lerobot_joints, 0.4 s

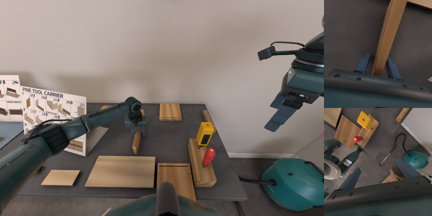R joints 143 64 -118 117 -61 99 0, 352 -286 354, 0 0 -100, 77 -64 0, 105. L joints 63 26 -75 73 67 -85 45, 533 150 27, 0 -1 -100, -1 100 -1, 45. Torso joints 437. Base. Head 2 39. Camera 115 3 556, 78 3 -63, 4 -100 0
{"right_j1.pos": 143.3, "right_j2.pos": 64.0, "right_j3.pos": -118.5, "right_j4.pos": 117.2, "right_j5.pos": -61.3, "right_j6.pos": 98.8, "right_j7.pos": -0.4, "right_grip.pos": 95, "left_j1.pos": 63.4, "left_j2.pos": 26.3, "left_j3.pos": -75.3, "left_j4.pos": 73.2, "left_j5.pos": 67.1, "left_j6.pos": -85.1, "left_j7.pos": 45.4, "left_grip.pos": 41, "t1.pos": 436.6, "forward.pos": 0.0, "left.pos": 0.0, "turn_left.pos": 0.0, "pan.pos": 2.0, "tilt.pos": 38.8}

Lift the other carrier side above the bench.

{"right_j1.pos": 143.4, "right_j2.pos": 64.0, "right_j3.pos": -118.5, "right_j4.pos": 117.2, "right_j5.pos": -61.3, "right_j6.pos": 98.8, "right_j7.pos": -0.4, "right_grip.pos": 95, "left_j1.pos": 64.0, "left_j2.pos": 26.6, "left_j3.pos": -75.0, "left_j4.pos": 74.3, "left_j5.pos": 67.1, "left_j6.pos": -86.1, "left_j7.pos": 46.0, "left_grip.pos": 41, "t1.pos": 436.7, "forward.pos": 0.1, "left.pos": 0.0, "turn_left.pos": 0.0, "pan.pos": 2.0, "tilt.pos": 38.8}
